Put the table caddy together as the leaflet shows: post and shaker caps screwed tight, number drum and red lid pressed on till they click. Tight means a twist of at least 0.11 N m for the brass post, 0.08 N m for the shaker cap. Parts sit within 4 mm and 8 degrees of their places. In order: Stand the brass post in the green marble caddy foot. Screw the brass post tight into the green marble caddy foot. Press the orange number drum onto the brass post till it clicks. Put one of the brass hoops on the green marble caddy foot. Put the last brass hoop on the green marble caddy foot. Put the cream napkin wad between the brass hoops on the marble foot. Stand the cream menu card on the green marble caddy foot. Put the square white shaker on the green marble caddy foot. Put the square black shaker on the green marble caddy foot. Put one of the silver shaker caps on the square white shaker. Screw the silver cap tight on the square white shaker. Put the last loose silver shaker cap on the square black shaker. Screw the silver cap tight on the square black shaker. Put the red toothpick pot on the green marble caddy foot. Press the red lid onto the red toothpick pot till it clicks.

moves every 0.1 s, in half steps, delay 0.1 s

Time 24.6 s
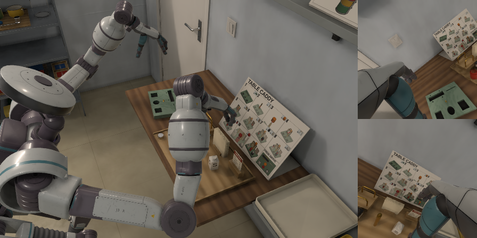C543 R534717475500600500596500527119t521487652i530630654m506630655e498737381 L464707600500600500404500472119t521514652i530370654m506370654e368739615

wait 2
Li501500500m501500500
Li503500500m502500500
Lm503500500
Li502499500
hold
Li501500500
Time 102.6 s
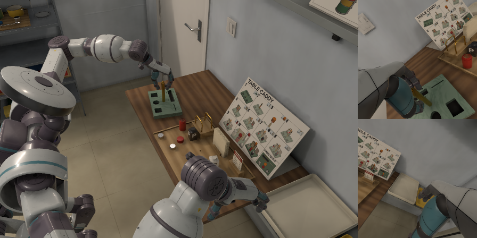C543 R539703368500600500596500527119t521487652i530630654m506630655e449719298 L477754591499600499406498465029t522467653i533418654m509417655e343710618

L503494497504406499500
L503500497503402500500e589466498
Re501504501 L503500497503400500500
L504500499503400503500
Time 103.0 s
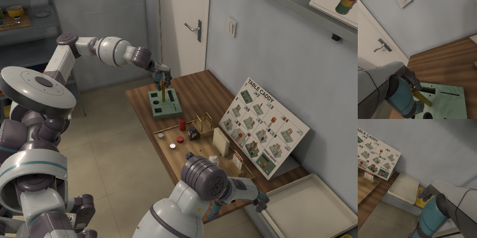C543 R539703368500600500596500527119t521487652i530630654m506630655e449718298 L478753591501600498453499412029t522467653i533418654m509417655e359704618

L504502499503408503500e609470483
L504500499504422504500
L500498500504448504500
L500498500503476503500
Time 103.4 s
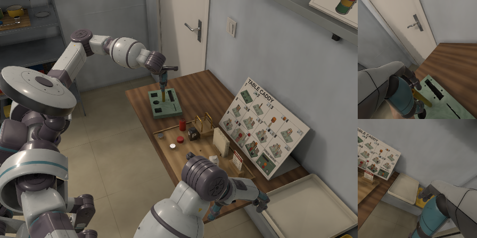C543 R539704368500600500596500527119t521487652i530630654m506630655e449719298 L478754591501600500507500400029t522467653i533418654m509417655e377700615

hold
hold
hold
L500500500500502500500t500498501i500502501m500504500
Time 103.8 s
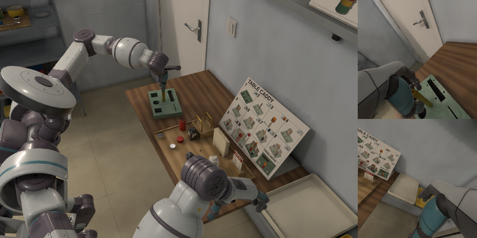C543 R539703368500600500596500527119t521487652i530630654m506630655e449719298 L478753591500600500510500400029t522467653i533418654m509417655e378700615

Lt500497501i500504501m500506500
L499500499500502500500t500496500i500505500m500506500
L499500499500504500500t500495500i500507500m500506500
L500500500500504500500t500495500i500507500m500506500
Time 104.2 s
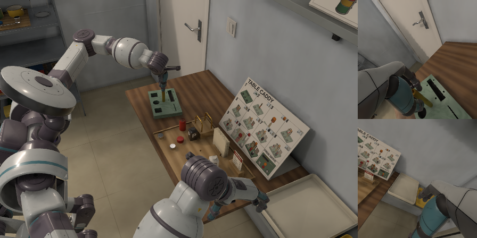C543 R539703368500600500596500527119t521487652i530630654m506630655e449719298 L478753591500600500508500400020t522463653i533422655m509424655e378700615

L500500500500504500500t500496500i500506500m500506500
L500500500500504500500t499495500i500507500m500506500
L500500500500506500500t499495500i500502499m500506499
L500502500500512500500t500496499i500504499m500502499
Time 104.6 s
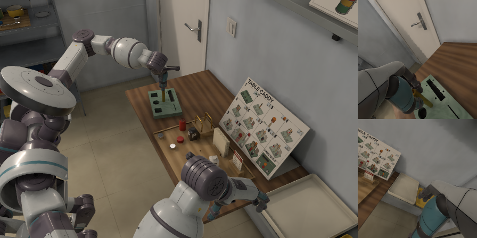C543 R539703368500600500596500527119t521487652i530630654m506630655e449719298 L478753591500600500504500400009t521459654i534429656m509430656e377700615

L500502500500520500500t501490497i499506497m500504497
L500500500500536500500t501488495i498508497m500505496
L500500500500556500500t501488496e444508509
L500500500499578499500
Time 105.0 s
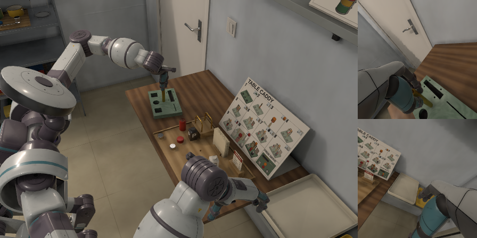C543 R539703368500600500596500527119t521487652i530630654m506630655e449719298 L478754591499600501477501403007t522458653i534430655m509431654e369702617

L500498500497592500500
L499498501499596499500t501486496i499508498m499506498
L497498503497596497500t502483495i499509497m499508497e402530502
L499498501497590497500
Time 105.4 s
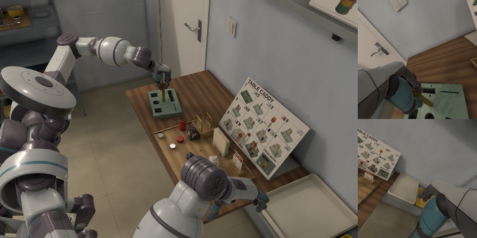C543 R539703368500600500596500527119t521487652i530630654m506630655e449719298 L478754591498600501420499440007t522457653i534430655m508431654e350708618

L499500501497586497500
L499500501497582497500
L499500501496578499500
L499500501497576500500
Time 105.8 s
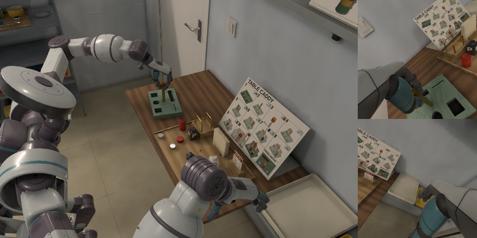C543 R539703368500600500596500527119t521487652i530630654m506630655e449719298 L478754591500600501400500490006t522457653i535429655m508432654e342711618

L500500500497576500500e508494500
Re500500500 L500500500497576500500t501485495i497510496m500507497
Re503504500 L500500500496578501500e540488502
L500500500497582503500
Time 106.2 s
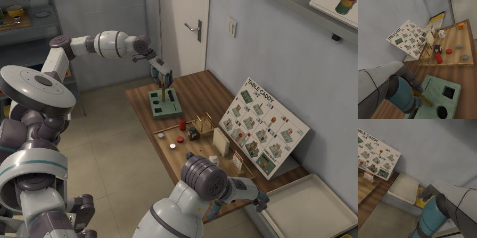C543 R539703368500600500596500527119t521487652i530630654m506630655e449718298 L478754591501600501411500546006t522456653i534429655m508432654e343711618

L500500500499586501500
L500502500499592501500
L500500500500596503500
L500500500501598504500e603482489
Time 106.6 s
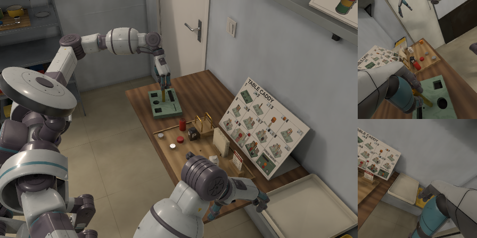C543 R539703368500600500596500527119t521487652i530630654m506630655e449719298 L478754592501600500458501591006t523456653i534429655m509432654e357709618

L500500500500596503500
L499500499500584503500
L497502500503564503500e566488487
L497500500503536503500
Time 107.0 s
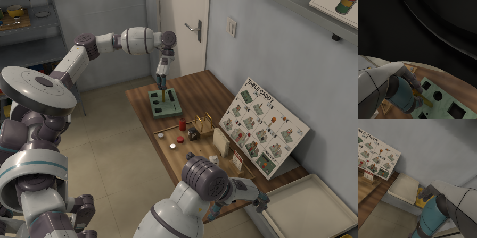C543 R539704368500600500596500527119t521487652i530630654m506630655e449718298 L478754591501600499527501596006t523457653i534429655m509432654e380706615

L497500500503512503500
hold
hold
L500500500500500500500
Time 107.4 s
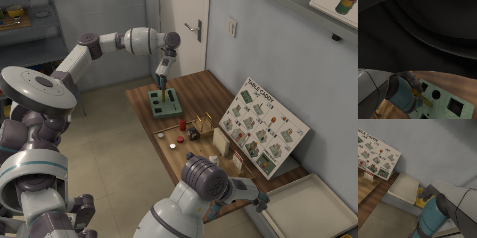C543 R539703368500600500596500527119t521487652i530630654m506630655e449718298 L478754591500600499532501595006t523457653i534429655m509432654e382705614

hold
hold
hold
L500500500500500500500t500484494m500505497
hold
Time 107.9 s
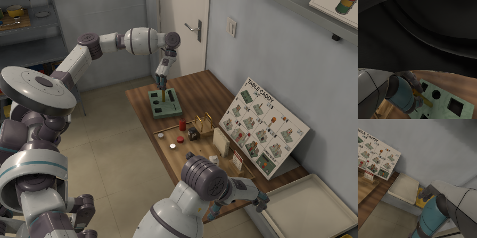C543 R539703368500600500596500527119t521487652i530630654m506630655e449718298 L478754591500600499533501595006t523457653i534429655m509432654e382705614

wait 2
Lt500485495
L499498501501498501500t500493498i499505499m500502499
L497498500501496501500t500501500i500499500m500499500
L496498501503494500500
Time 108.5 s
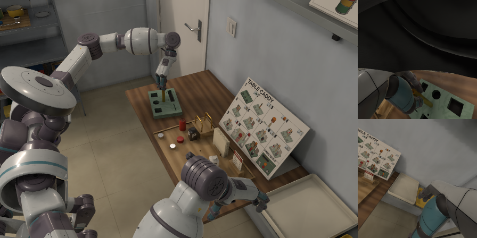C543 R539703368500600500596500527119t521487652i530630654m506630655e449718298 L478754591500600499532501595007t523457653i534429655m509431654e382705614

Lm500499500
L497500503500494500500t500501500i500499500m500499500
L499500501500488500500i500499500m500499500
L499500501500472500500t500505500i500494500m500494500
